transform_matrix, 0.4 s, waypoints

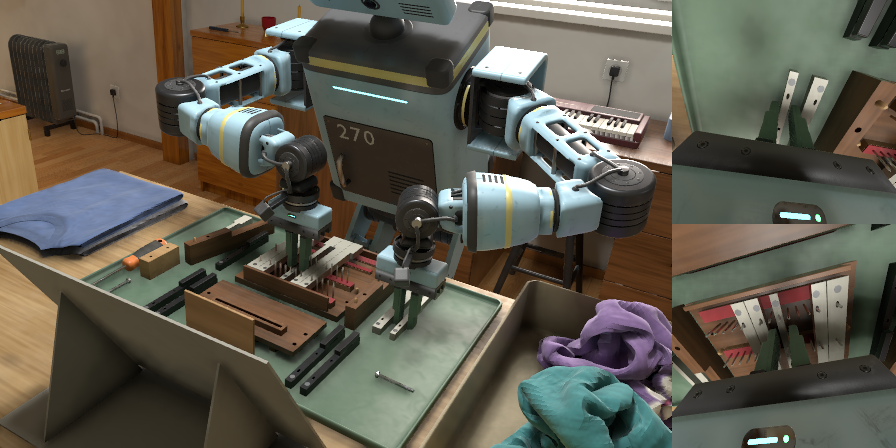R 417 12 57, -1 -1 -100, 1 -100 1, 15. L 413 239 19, 0 1 -100, 0 -100 -1, 15. Base. Camera 1267 585 649, -77 -45 -44, -53 85 5
right matrix: 1.000 0.005 -0.011 0.417 0.005 -1.000 -0.006 0.012 -0.011 0.006 -1.000 0.057; gripper: 0.015
left matrix: 1.000 0.003 -0.004 0.413 0.003 -1.000 0.005 0.239 -0.004 -0.005 -1.000 0.019; gripper: 0.015
base: 0.000 0.000 0.000

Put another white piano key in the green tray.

right matrix: 1.000 0.005 -0.011 0.417 0.005 -1.000 -0.006 0.012 -0.011 0.005 -1.000 0.050
left matrix: 1.000 0.004 -0.003 0.413 0.004 -1.000 0.005 0.239 -0.003 -0.005 -1.000 0.020
